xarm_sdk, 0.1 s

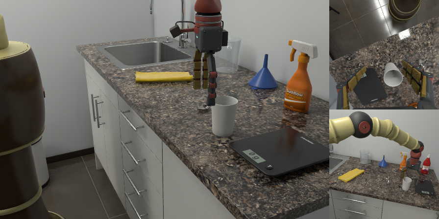R 567 -603 136, 1 -1 -100, 34 94 0, 113. Camera 128 -1303 448, 38 83 -40, 91 -42 -1
arm.set_servo_cartesian([566.6, -603.5, 135.5, -179.9, 0.5, 160.0])
arm.set_gripper_position(725)

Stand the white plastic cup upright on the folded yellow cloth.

arm.set_servo_cartesian([572.7, -601.9, 135.7, -179.8, 0.5, 160.1])
